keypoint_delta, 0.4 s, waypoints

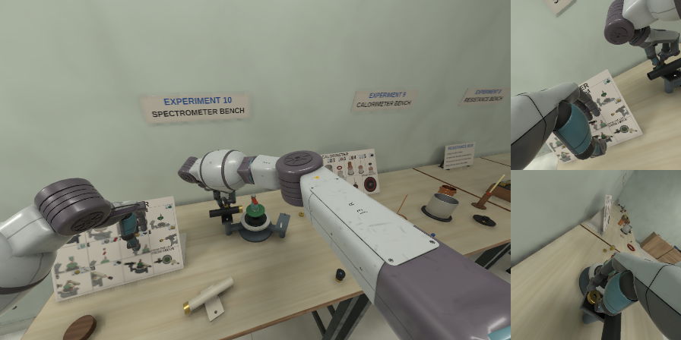R -147 551 644, 0 100 -1, 97 0 25, 0, tips 7 46 153, 38 74 156, 9 54 95. L -370 439 368, 1 100 0, 40 0 -91, 52, tips 21 -22 153, 33 -94 154, 9 -95 154. Base. Head -9 29. Camera 1556, 0 48 88, 100 0 0

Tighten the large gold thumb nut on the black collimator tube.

R500500500495501498504501500t514501498i489497497m500500500 L500500500501501495498501504t500501500m500499500 B500500500 E500500
